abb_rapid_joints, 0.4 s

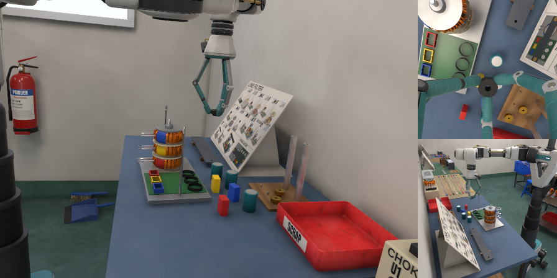R joints 88 49 -81 88 -93 96 -114, 559 -228 212, 1 0 -100, 89 -45 1, 21, tips 0 -16 198, 15 8 199, -15 9 199. Torso joints 411. Base. Camera 97 -971 373, 50 82 -27, 86 -50 9
MoveAbsJ [87.6,49.0,-81.4,88.5,-92.9,96.0,-114.1], vmax, fine, tool0;
g_MoveTo 21.1;
Set_thumb [0.0,-16.1,198.4];
Set_index [14.9,8.4,198.8];
Set_middle [-15.3,8.8,199.3];
Set_torso [410.7];
Set_base [0.0,0.0,0.0];

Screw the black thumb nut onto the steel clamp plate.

MoveAbsJ [89.3,44.7,-81.6,99.3,-89.9,97.6,-139.6], vmax, fine, tool0;
g_MoveTo 6.5;
Set_thumb [0.0,-5.3,195.3];
Set_index [-0.7,1.1,192.9];
Set_middle [1.8,-1.1,192.3];
